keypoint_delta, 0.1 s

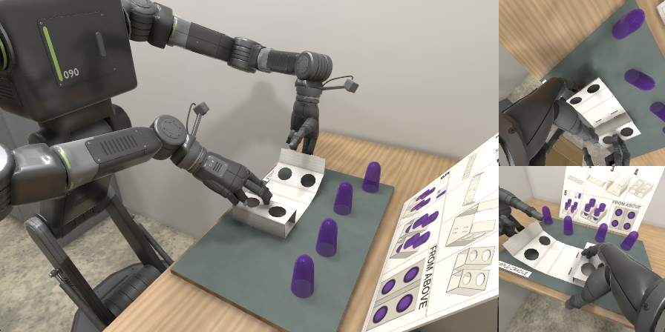R -23 438 619, 29 86 41, 85 -4 -52, 96, tips 15 -12 123, 24 106 124, 6 107 125, -10 40 66, -22 39 60. L 112 409 724, -43 57 -70, -30 -82 -49, 96, tips 15 12 123, 24 -106 124, 6 -107 125, -10 -40 66, -21 -39 60. Base. Camera 1359, -1 52 86, 100 3 0

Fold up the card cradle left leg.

R502509499492497503492506503t500500500i500500500m496497502r500500500l500500501 L486503477503527505513512522t500500500i500501500m500501500r500500500l500500500 B500500500
